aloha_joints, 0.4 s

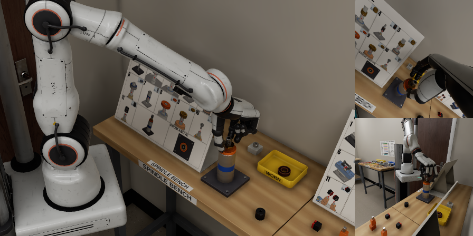R joints 16 -5 130 36 44 -95, 516 -9 158, 1 0 -100, 84 55 0, 42, tips 22 37 176, 34 101 178, 9 99 177, -14 57 92, -30 56 84. Torso joints 579. Base. Camera 23 -1036 1078, 25 76 -60, 95 -31 1
[0.275, -0.079, 2.266, 0.624, 0.774, -1.651, 0.31, 0.022, 0.037, 0.176, 0.034, 0.101, 0.178, 0.009, 0.099, 0.177, -0.014, 0.057, 0.092, -0.030, 0.056, 0.084, 0.579, 0.000, 0.000, 0.000]

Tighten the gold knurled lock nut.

[0.333, 0.029, 2.156, 0.564, 1.045, -2.018, 0.35, 0.022, 0.032, 0.176, 0.034, 0.100, 0.178, 0.009, 0.101, 0.178, -0.014, 0.057, 0.094, -0.030, 0.056, 0.085, 0.579, 0.000, 0.000, 0.000]
